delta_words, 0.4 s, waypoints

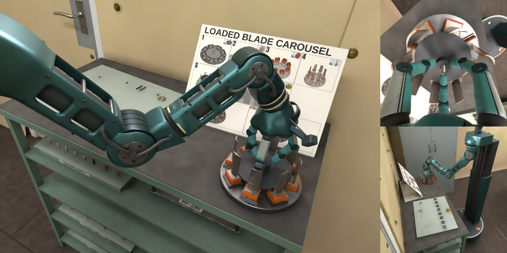R 192 447 485, 0 100 0, -100 0 -2, 34, tips 0 -27 151, 21 12 152, -21 12 151. Base. Camera 523, 2 59 80, 100 -4 0

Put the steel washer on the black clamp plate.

R left 1 up 63 away 2 tipaway 0 open 11t500496501i506504501m493503500 B500500500
